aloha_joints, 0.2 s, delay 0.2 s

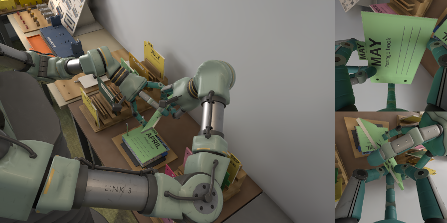R joints 61 32 -52 93 124 -105 25, 518 -83 270, -7 57 -82, 52 72 46, 10, tips 0 -13 145, 14 8 146, -9 3 145. L joints 34 21 -47 117 60 -73 45, 498 -61 235, 45 -72 -52, -55 24 -80, 136, tips 0 79 145, 64 -38 146, -65 -37 147. Torso joints 481. Base. Camera 136 -542 870, 43 53 -73, 81 -58 5
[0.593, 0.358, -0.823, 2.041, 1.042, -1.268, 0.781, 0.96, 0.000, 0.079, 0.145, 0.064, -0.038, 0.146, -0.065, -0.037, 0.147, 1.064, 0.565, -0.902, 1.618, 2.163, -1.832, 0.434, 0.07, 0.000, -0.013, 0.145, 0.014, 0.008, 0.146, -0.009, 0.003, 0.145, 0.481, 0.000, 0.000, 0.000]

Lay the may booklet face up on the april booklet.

[0.571, 0.348, -0.823, 2.054, 1.010, -1.358, 0.913, 0.85, 0.000, 0.074, 0.146, 0.058, -0.034, 0.148, -0.062, -0.035, 0.148, 1.103, 0.609, -0.908, 1.624, 2.243, -1.884, 0.406, 0.20, 0.000, -0.022, 0.146, 0.019, 0.011, 0.146, -0.020, 0.011, 0.147, 0.481, 0.000, 0.000, 0.000]
